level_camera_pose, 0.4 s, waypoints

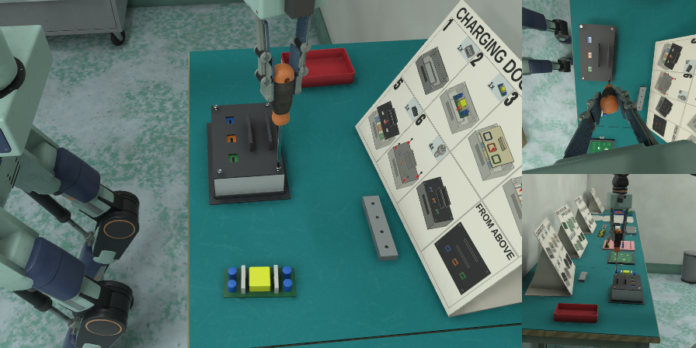R 30 449 595, 0 100 -2, 91 1 41, 31. Base. Camera 687, 0 74 68, 100 0 0
R507612399500600498591501541031 B500500500

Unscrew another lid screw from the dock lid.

R507613398500600499575501566000
